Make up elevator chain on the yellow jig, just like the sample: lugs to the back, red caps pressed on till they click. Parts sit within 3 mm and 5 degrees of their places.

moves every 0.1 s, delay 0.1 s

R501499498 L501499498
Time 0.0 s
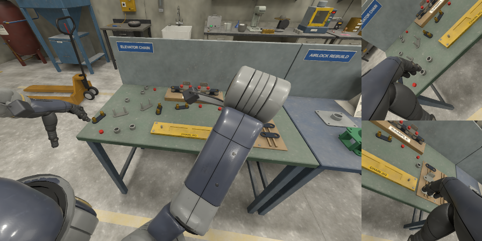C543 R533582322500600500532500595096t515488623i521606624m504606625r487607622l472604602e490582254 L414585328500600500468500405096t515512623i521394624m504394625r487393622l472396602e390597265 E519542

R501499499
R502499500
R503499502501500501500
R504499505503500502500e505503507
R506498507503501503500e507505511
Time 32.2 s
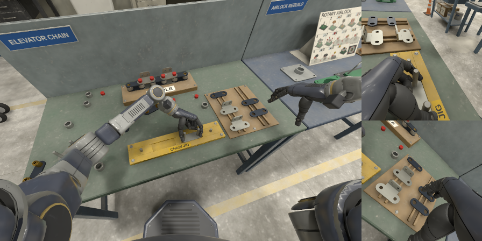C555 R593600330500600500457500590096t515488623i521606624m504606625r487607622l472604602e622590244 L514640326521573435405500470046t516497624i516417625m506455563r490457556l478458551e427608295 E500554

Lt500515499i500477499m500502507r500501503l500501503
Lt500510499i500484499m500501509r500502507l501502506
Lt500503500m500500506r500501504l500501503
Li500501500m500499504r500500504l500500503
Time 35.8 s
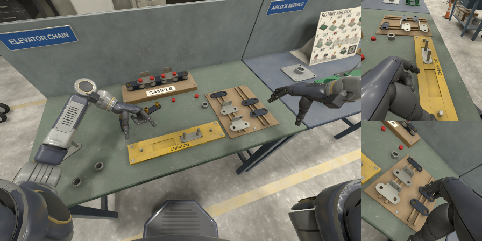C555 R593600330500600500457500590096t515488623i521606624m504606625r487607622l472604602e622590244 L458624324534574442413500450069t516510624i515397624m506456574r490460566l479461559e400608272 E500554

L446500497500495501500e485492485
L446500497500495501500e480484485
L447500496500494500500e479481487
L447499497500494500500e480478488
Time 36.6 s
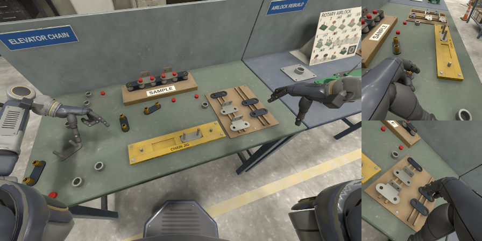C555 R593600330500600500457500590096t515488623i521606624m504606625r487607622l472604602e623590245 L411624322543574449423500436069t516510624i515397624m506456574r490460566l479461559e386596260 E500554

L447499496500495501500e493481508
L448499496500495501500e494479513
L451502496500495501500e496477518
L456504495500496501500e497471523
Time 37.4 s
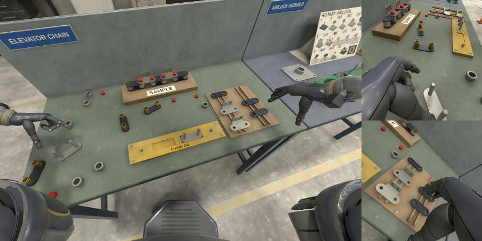C555 R593600330500600500457500590096t515488623i521606624m504606625r487607622l472604602e623589244 L375628318550574456433500425069t516510624i515397624m506456574r490460566l479461559e382576271 E500554

L502507494
hold
L501500499
hold
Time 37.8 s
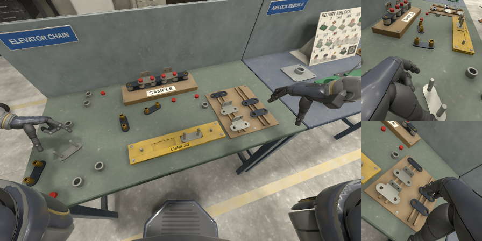C555 R593600330500600500457500590096t515488623i521606624m504606625r487607622l472604602e623590244 L375630317550575456434500425069t516510624i515397624m506456574r490460566l479461559e381577269 E500554

hold
hold
L502499499
L503499498
hold
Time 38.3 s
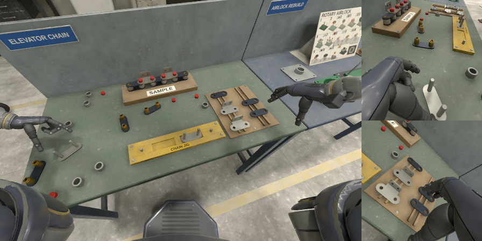C555 R593600330500600500457500590096t515488623i521606624m504606625r487607622l472604602e623590244 L375630317550575456433500425069t516510624i515397624m506456574r490460566l479461559e381577269 E500554

hold
hold
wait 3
L503504497
L506509494
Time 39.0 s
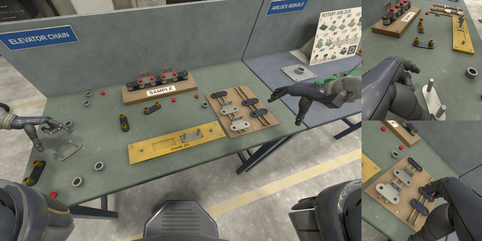C555 R593600330500600500457500590096t515488623i521606624m504606625r487607622l472604602e623590244 L376630317550575456433500425069t516510624i515397624m506456574r490460566l479461559e381577268 E500554

L510514491
L512517489500500500500
L513518488
L512516489
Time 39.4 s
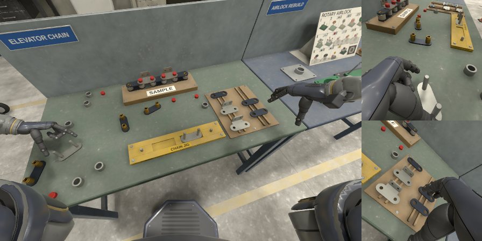C555 R593600330500600500457500590096t515488623i521606624m504606625r487607622l472604602e623590245 L379636314550574456433500425069t516510624i515397624m506456574r490460566l479461559e380581261 E500554

L509512491
L506508494
L504504497e499500498
hold
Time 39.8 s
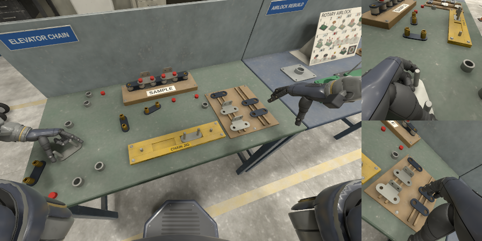C555 R593600330500600500457500590096t515488623i521606624m504606625r487607622l472604602e623590245 L383642310550574456433500425069t516510624i515397624m506456574r490460566l479461559e380585255 E500554

L500499499
hold
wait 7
Lt499493501i499510502
hold
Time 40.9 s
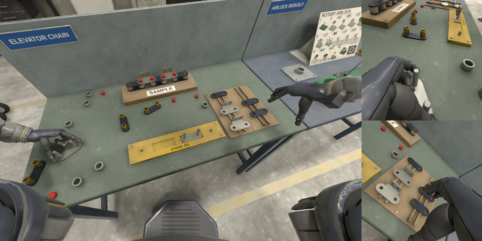C555 R593600330500600500457500590096t515488623i521606624m504606625r487607622l472604602e623590245 L384642310550574456433500425068t516510624i515397624m506456574r490460566l479461559e379584255 E500554

Lt500494500i500508501
Lt500496500i500504500
Lt500496500i500503500
Lt500495500i500503500
Lt500495500i500503500
Lt500496500i500503500
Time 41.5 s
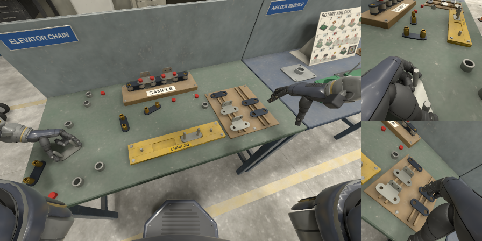C555 R593600330500600500457500590096t515488623i521606624m504606625r487607622l472604602e623590245 L384642310550574456433500425049t515497624i515411626m506456574r490460566l479461559e379584255 E500554

Lt500496500i500503500
Lt500501500i500503500
Li500503500
Lt499500500i500499500
Lt500491500i501506500m500500499r500500499
Lt500482500i501514500m500500497r500500497l500500497
Lt501478499i501520499
Lm500500497r500500497l501500497
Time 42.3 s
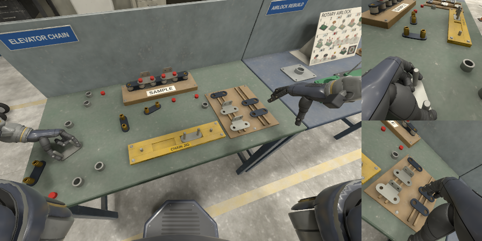C555 R593600330500600500457500590096t515488623i521606624m504606625r487607622l472604602e623590245 L384642310550574456433500425042t515493624i515416626m506456572r490460564l479461558e379584255 E500554

Lt501478498i501520498m500500497r500500497l501499498
Lm500500497l501499498
Lm500500497r500500497l500500498
L500498499i502518498m500500497r500500497l500500498
L501493499
L503486499i501517498m500500497r500499497l500499498
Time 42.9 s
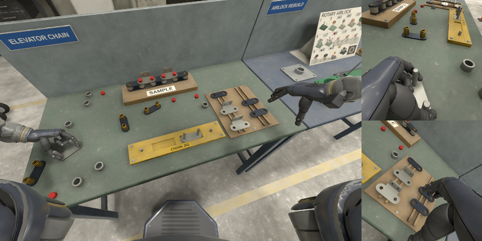C555 R593600330500600500457500590096t515488623i521606624m504606625r487607622l472604602e623590245 L384642310550574456433500425040t515493624i515418625m506456567r490460560l479460554e379584255 E500554

L509479499500502500500
L518476500500503500500
L529478502500504500500i501516499m500499498r500499499l500499499e497494489
L539482502500506500500e498496491
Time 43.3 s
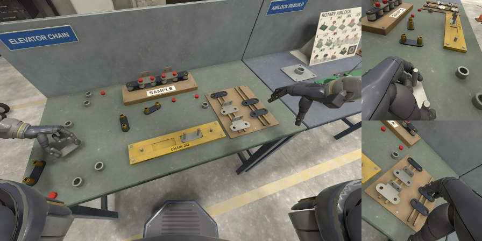C555 R593600330500600500457500590096t515488623i521606624m504606625r487607622l472604602e623590245 L388634310549574454432500427040t514492624i515419625m506456565r490459557l479459552e378582251 E500554

L547488503500507499500e500501495
L551493503500507499500r499498499e501504499
L553496503500507500500e502505503
L553497503500508500500e503506508
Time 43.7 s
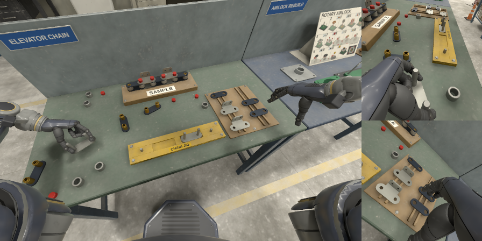C555 R593600330500600500457500590096t515488623i521606624m504606625r487607622l472604602e623589245 L410629312543574449424500435040t514492624i515418625m506455563r490458556l478458551e378583249 E500554

L552499503500508499500e504507512
L552499503500507499500e504506516
L553499503501507500500e505505519
L553499503501508500500e507505523
